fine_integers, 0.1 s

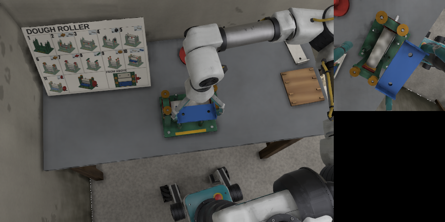R 390 24 232, 5 -2 -100, -98 17 -5, 151, tips 0 -91 199, 68 39 199, -67 37 198. Base. Camera 93 207 1179, 30 -9 -95, -29 -96 0
39028,2371,23196,-20037,23890,-724,15142,0,-9061,19915,6795,3944,19873,-6745,3744,19823,0,0,0

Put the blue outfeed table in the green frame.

38980,2137,16102,-20054,23866,-593,13610,0,-9043,19920,4623,3590,20093,-4479,3367,19987,1,-3,4
